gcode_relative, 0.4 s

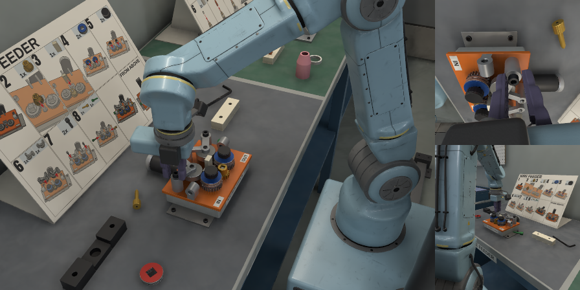R 399 241 85, 0 0 -100, 98 21 0, 18. Camera 63 773 698, 33 -68 -66, -91 -41 -3

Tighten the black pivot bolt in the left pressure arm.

G91 G1 X3.5 Y-5.2 Z-1.0 A0.1 B0.0 C41.4 S17.8
